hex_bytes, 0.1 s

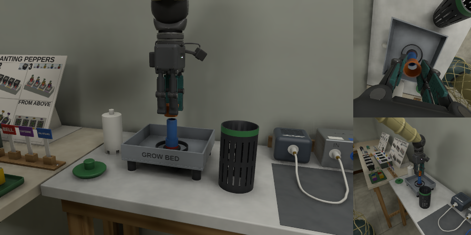R -15 145 636, 0 100 0, -28 0 -96, 35. Camera 1099, 0 27 96, 100 0 0

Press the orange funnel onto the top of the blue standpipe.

8017FF807800800800C44
